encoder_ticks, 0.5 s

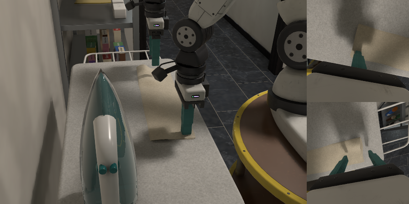R joints 52 20 13 112 -17 43 -25, 422 -481 936, 0 -1 -100, -6 -100 1, 76. L joints -54 31 -16 125 2 31 38, 397 -110 894, 0 0 -100, 0 -100 0, 0. Camera 595 588 1411, -14 -84 -52, -99 15 1
2643,2277,2194,3322,1852,2539,1763,76,1437,2406,1871,3466,2071,2395,2481,0

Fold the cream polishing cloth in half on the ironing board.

2647,2287,2194,3340,1855,2515,1761,76,1437,2408,1869,3466,2070,2395,2482,0
